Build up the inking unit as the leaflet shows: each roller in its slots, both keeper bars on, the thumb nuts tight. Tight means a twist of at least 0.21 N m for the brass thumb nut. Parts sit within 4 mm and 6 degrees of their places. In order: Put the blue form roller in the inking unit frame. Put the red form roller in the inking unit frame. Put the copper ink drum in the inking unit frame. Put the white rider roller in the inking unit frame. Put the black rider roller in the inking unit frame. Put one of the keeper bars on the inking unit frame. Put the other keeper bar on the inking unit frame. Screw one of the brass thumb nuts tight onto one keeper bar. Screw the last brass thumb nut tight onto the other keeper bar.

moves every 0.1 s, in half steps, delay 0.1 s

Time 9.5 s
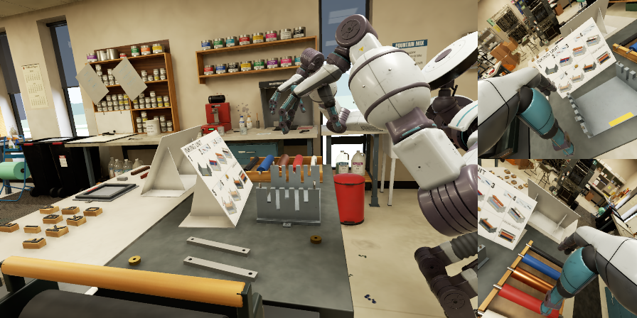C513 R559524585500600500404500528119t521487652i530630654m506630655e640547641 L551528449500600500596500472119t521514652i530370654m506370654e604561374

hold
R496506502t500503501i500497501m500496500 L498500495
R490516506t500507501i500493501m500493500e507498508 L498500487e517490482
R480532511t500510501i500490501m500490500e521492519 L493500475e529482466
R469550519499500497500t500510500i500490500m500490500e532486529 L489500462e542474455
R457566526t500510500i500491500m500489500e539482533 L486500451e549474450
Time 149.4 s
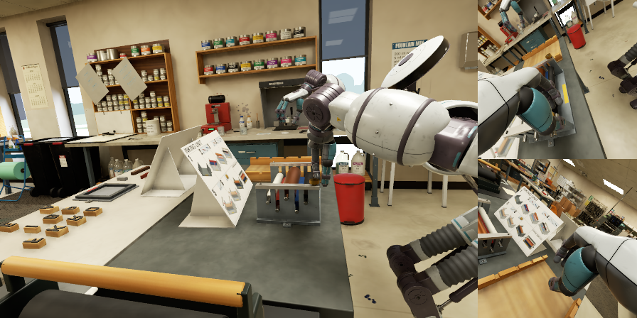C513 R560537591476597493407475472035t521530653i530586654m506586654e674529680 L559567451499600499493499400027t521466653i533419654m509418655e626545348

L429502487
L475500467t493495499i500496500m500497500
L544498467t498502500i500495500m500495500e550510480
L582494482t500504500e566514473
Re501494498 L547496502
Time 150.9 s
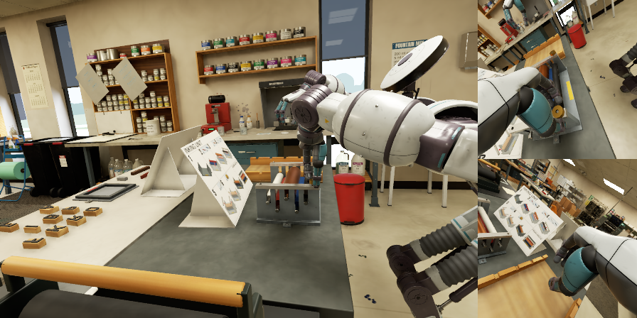C513 R560538591476597492407475472035t521530653i530586654m506586654e674529680 L552568450500600499492499400035t521470653i533414654m509414655e622545350

L567500492t501498499i500502499m500500499
L568500513t501496499i499505499m500500499
L528500532t501493498i499503499m500506498
L462502531i500503500m500505499
L418504515t500495499
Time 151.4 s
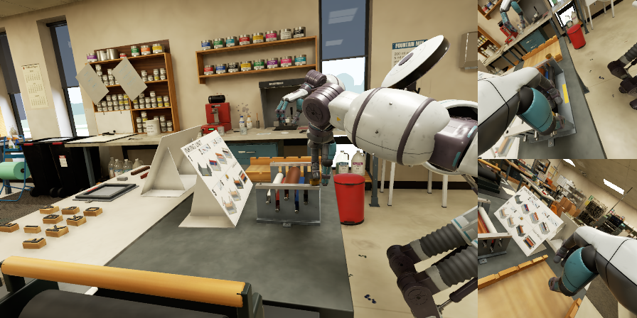C513 R560537591476597492407475472035t521530653i530586654m506586654e674529680 L560567451499600499493499400025t522463652i533417654m509417654e626545348

L429504487i500502500m500502500
L469502469
L537500471t498492499i500502500m500502500
L584498486t499506501i500500501m500498501
L575500510t499508502i500505499
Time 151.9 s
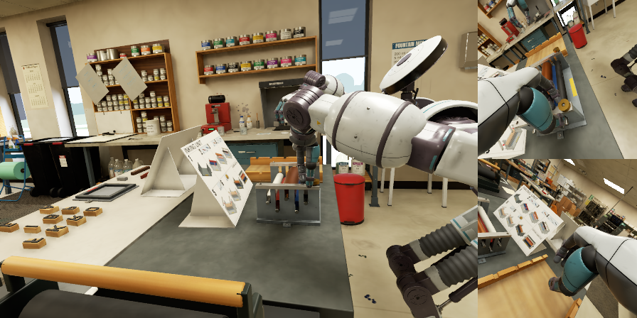C513 R559538592476597492407475472035t521530653i530586654m506586654e674529680 L552568449500600500493500400021t522458652i534415655m509420654e626545349

L530500528t499507501
L460502530t500503501
L417502517
L432502487t499499500
L476502466t495492498
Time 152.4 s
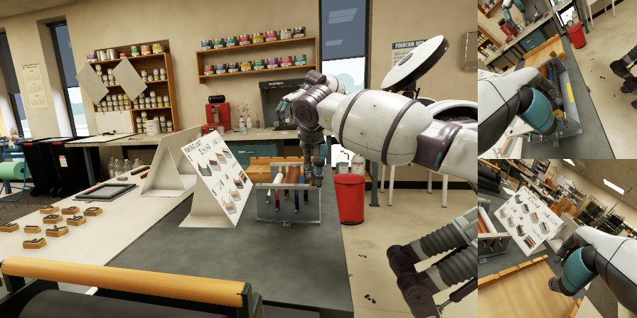C513 R560538591476597493407475472035t521530653i530586654m506586654e674529680 L552568453500600499493499400034t526473654i533419654m509418654e620545351

L543498465t499497499
L584496481
L571500508
L526502531m500507498
L459502532
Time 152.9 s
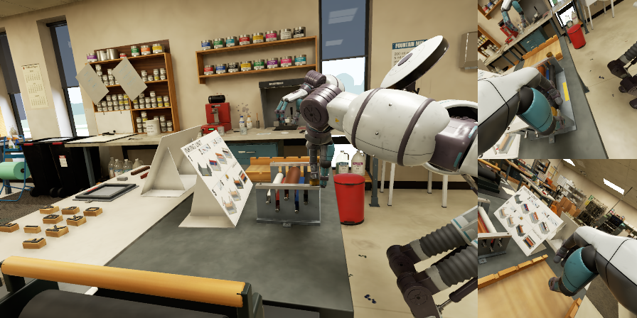C513 R560538591476597492407475472035t521530653i530586654m506586654e674529680 L560568450499600499493499400027t521465653i533418654m509417655e627545348

L417500517m500501500
L432502487m500499500
L478502467t495493499
L542498466t499498500
L583496483
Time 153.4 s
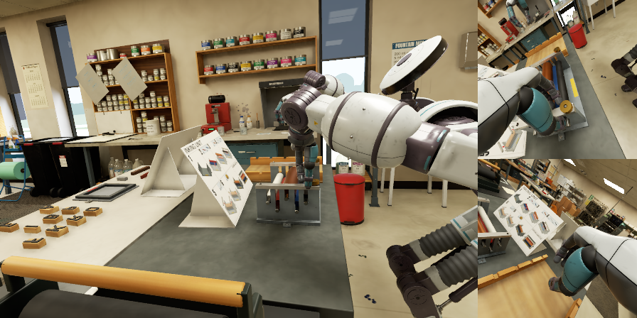C513 R559538592476597492407475472035t521530653i530586654m506586654e674529680 L547568450501600500492500400029t521466653i533418654m509416655e619546351

L571500508m500504499
L526502531m501507498
L459502532
L415502516m500501500
L431502488m500499501
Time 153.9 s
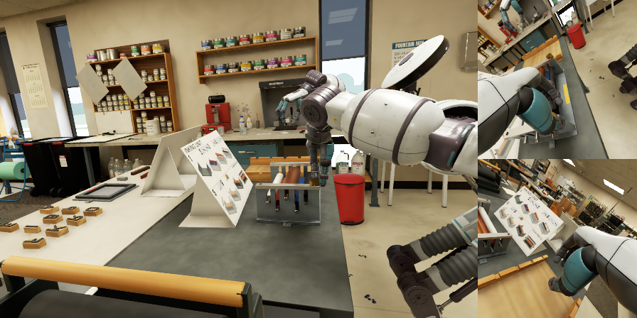C513 R560538591476597493407475472035t521530653i530586654m506586654e674529680 L556568452500600499493499400028t523467654i533418654m509419654e623545349

L477500468t496493499
L544498467t499498499
Re499500502 L586498482e575496474
L573500509m499504498
L526500531
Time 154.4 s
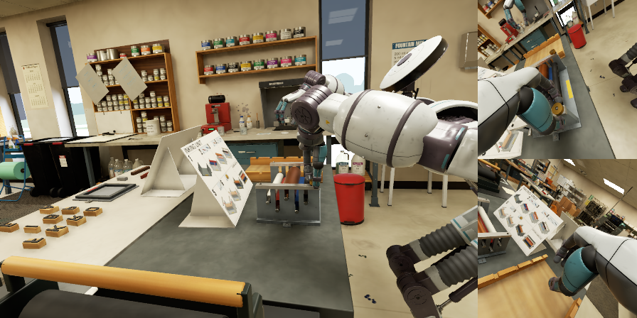C513 R560538592476597492407475472035t521530653i530586654m506586654e674529680 L555568449500600500493500400030t521465653i533417655m509413656e626545348

L459502532
L417502517m500500501e431498525
L432500487t498499500
L478500467t494492499m500499500
L542500466t499497500
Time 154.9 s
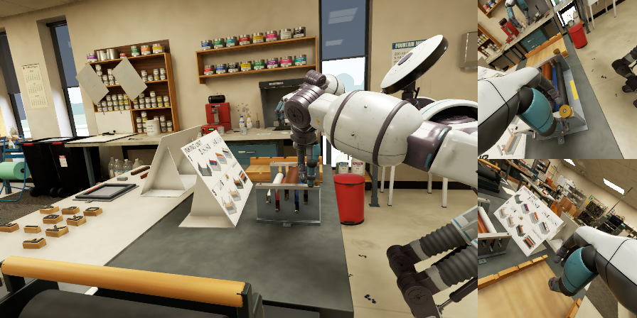C513 R559538592476597493407475472035t521530653i530586654m506586654e674528680 L547568451501600500493500400028t521467653i533419654m509418655e619545351

L583498483t500499500m500502499e570500473
L571500508m500504499e544502484
L526500531t501501500
L459500532
L417502517m501500500e428502526
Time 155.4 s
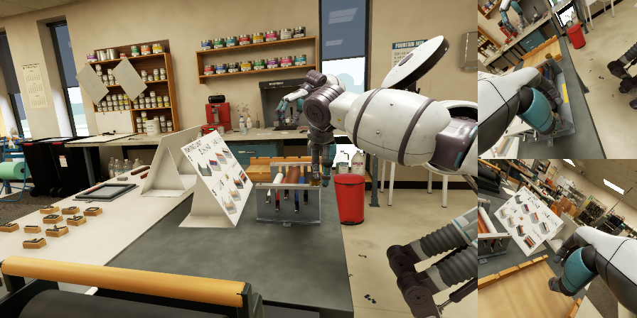C513 R560537591476597492407475472035t521530653i530586654m506586654e674529680 L560568451499600499493499400026t521465653i533418654m509418654e627545348

L430502486t498499500m500499500e461500512
L471502465t493493499
L542502466t497497499
L580498481t499499500e570498473
L549500498m500504499
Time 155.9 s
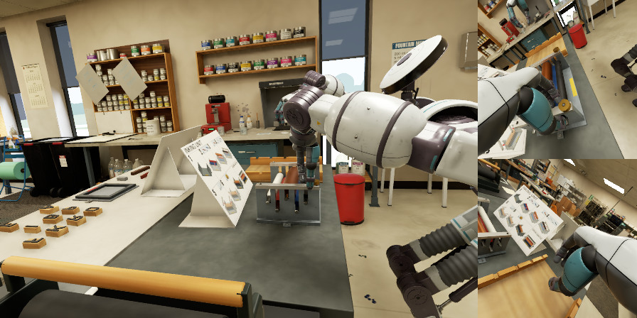C513 R559538592476597492407475472035t521530653i530586654m506586654e674529680 L553568449500600500493500400031t522466653i533414655m509416655e626545348

L493500512t500499500i501500500m501504498
L472502514t500496500i500498500m500503498
L483504506499502497500t500496500
L499500502500502500500t500496500i500499500
Lt500499499i500501500m500501500
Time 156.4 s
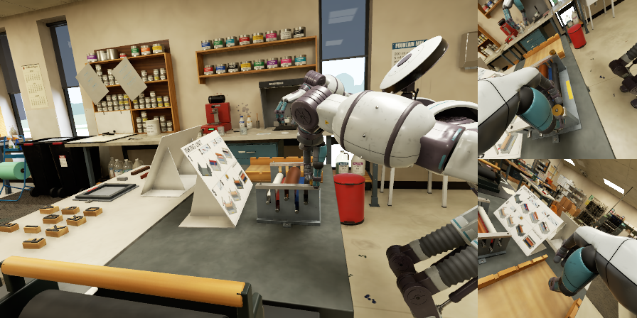C513 R559538591477597492407475472035t521530653i530586654m506586654e674529680 L553569450501600499492499400027t522463653i533416654m509416654e623546350

Lt500496499i500503500m500502500
Lt501492498i499505499m500504499
Lt501492498
Lt501491498i500503499m500503499
hold
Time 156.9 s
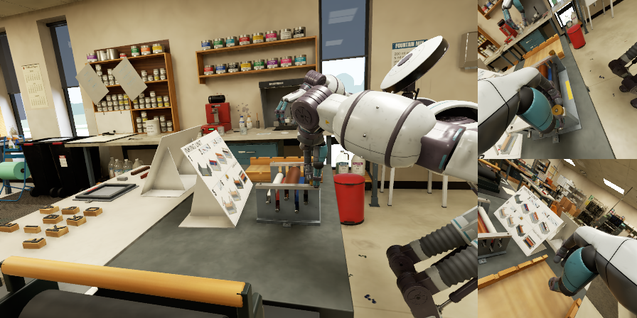C513 R560538591476597492407475472035t521530653i530586654m506586654e674529680 L553568450500600499492499400022t521462653i533420654m509419653e623546349

hold
L499500502500504500500t501489497i499504499m500503499
L499500502500508500500t502479493i499508498m499508497
L501500503500514500500t503469488i498513496m499513495
L501500503500522500500i498513496
L501500503500528500500t503469488i498513496m500513495
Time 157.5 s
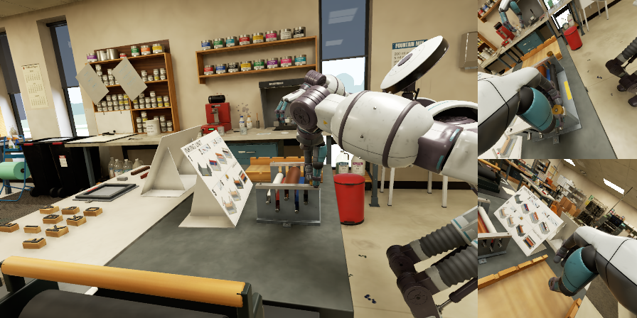C513 R560538591476597493407475472035t521530653i530586654m506586654e674529680 L553568450500600500486500401019t522460652i533422653m508420653e622546350

L500498504500530500500
L500498504500532500500
L502498504498534499500t500470488m500511496
L502498504498534499500
L505498503498532499500
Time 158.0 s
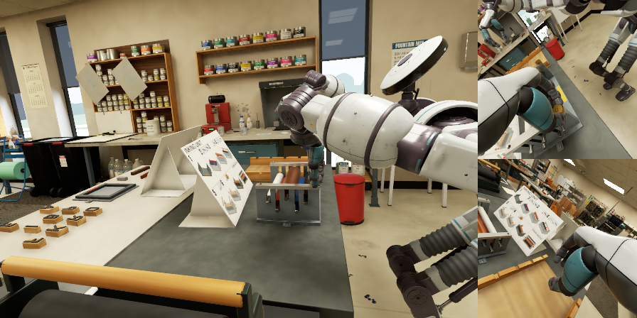C513 R559538591476597493407475472035t521530653i530586654m506586654e674529680 L553568450500600500458499409017t526459652i533422654m508422653e612547354

L505498503500526500500t496470488
L505500503500518500500
L505498503500514500500
L505498503498512499500t494470488
L505500503498512499500
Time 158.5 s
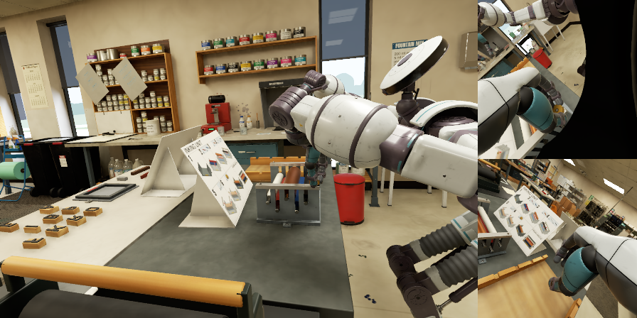C513 R559538591476597493407475472035t521530653i530586654m506586654e674529680 L553568450499600500444500417017t527460653i533422654m508423653e608548356

L502498501500496500500
hold
Lt493470488m500509496
hold
hold
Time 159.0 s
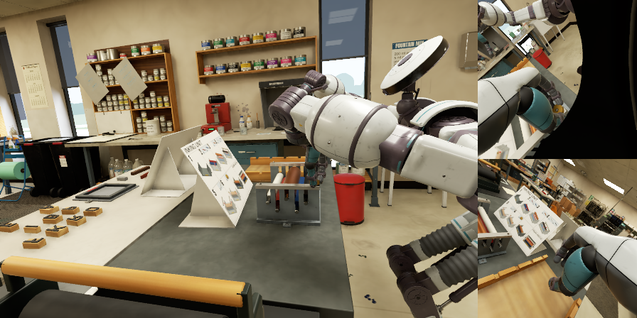C513 R560538591476597492407475472035t521530653i530586654m506586654e674529680 L553568450499600500445499417017t526459652i533422654m508422653e608548356

L501498503t496485495i499507498m501505498
L501496503t501500500i500501500m501500500
Lt500501500i500499500m500499500
hold
Lt499499500i500499500m500499500
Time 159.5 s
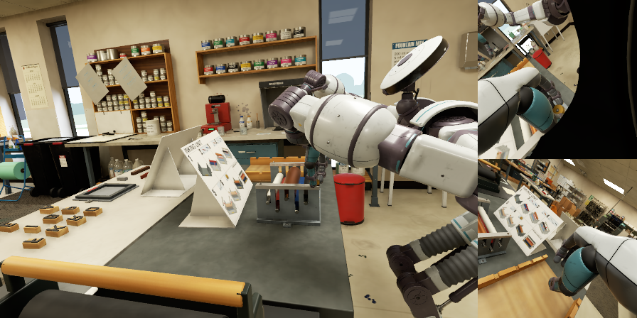C513 R560538591476597492407475472035t521530653i530586654m506586654e674529680 L553568450500600500444499417022t526463653i534420654m508421653e608548356

L500498500t499500500i500499500m500499500
L500488500t499504499i500495500m500495500
L501474498t497509499i500493500m500491500
L499454493500494500500t496509500m501492501
L496442486500484500500t497505501m501497501
L492440477500472500500i500500501
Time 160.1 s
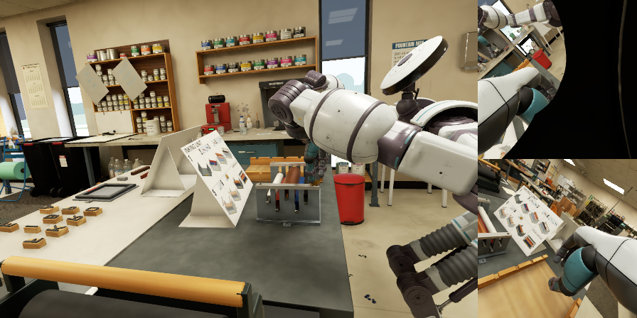C513 R560538592476597492407475472035t521530653i530586654m506586654e674529680 L553563450499600500445499416037t523470653i534413654m508412654e607547357

L492448470500466500500
L490452465500462500500m500501500
L490452465500462500500
L490454465500462500500
L490454465500462500500
